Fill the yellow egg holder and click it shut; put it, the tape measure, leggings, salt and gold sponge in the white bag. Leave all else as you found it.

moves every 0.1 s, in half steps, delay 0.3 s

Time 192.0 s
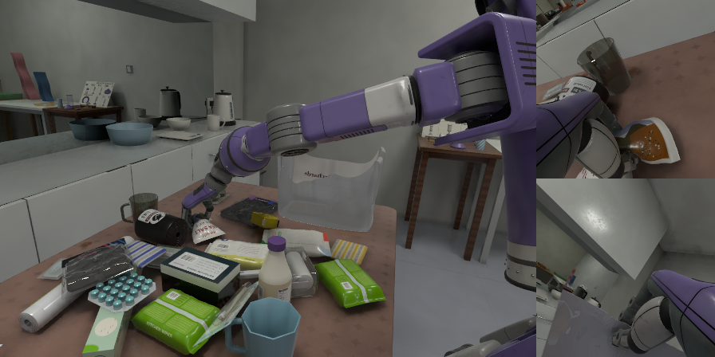C518 R637511557454564562462423551000t517536625i521552626m504548626r488546621e735497479 L451606478507599510599491514006t517463622i517442625m504442625r488437621e511524419

L503448500t502472487i499519492m500511495e482464481
L507430502i498519492
L511418503
L513414505
L515408505499502499500i501520492
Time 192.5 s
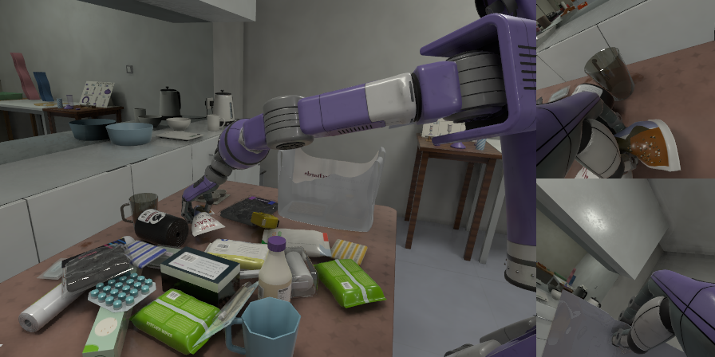C518 R637511557454564562462423551000t517536625i521552626m504548626r488546621e735497479 L452596478507599510599491514006t518463622i521443625m505442625r488437621e508518415

L515402505499504499500
L514396503499506499500e491454473
L513392502500508500500e491454476
L523390501499510499500e494458476
L535396500499514499500e496462472
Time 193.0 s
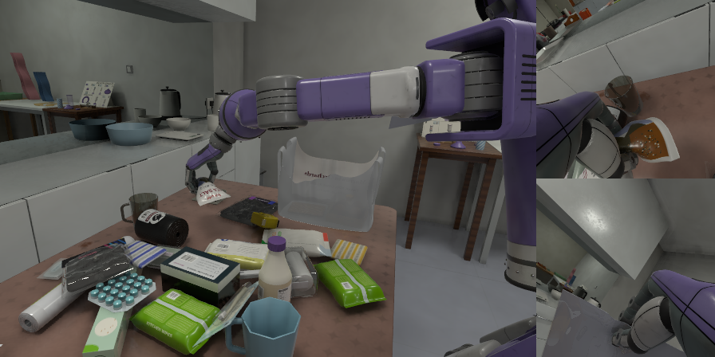C518 R637511557454564562462423551000t517536625i521552626m504548626r488546621e735497479 L456572479507599509599492511006t517463622i516443625m504442625r488437621e505507408

L558410501499516499500
L581432499499518499500
L599452501499520499500m500511495
L608472502499520499500
L613490502497520497500t502471487
